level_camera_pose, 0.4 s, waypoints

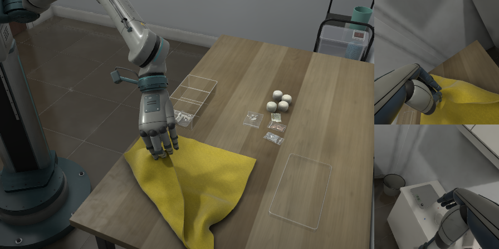R -614 304 628, 0 100 0, 4 0 -100, 93, tips 15 -10 122, 21 103 119, 4 105 123, -13 105 119, -28 101 98. L -60 563 594, 20 98 -4, 3 4 100, 0, tips 16 -46 118, 20 -62 123, 4 -59 123, -13 -53 120, -28 -55 107. Camera 658, 1 63 77, 100 -1 0
R346576407500600500504500400093t500500500i500500500m500500500r500500500l500500500 L485641398520598496503504600000t500500500i500500500m500500500r500500500l500500500

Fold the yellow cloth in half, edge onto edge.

R347576407 L485640398520598496503504600000t504473483i500526490m501511494
